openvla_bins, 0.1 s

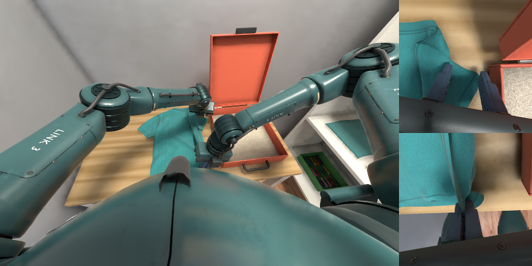R 18 123 496, -27 64 72, 95 7 30, 3. L 12 -102 699, 2 17 99, 99 11 -4, 40. Base. Camera 540, 0 -60 -80

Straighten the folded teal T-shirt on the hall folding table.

128 128 128 128 128 128 12 129 131 130 128 128 128 83 128 128 128
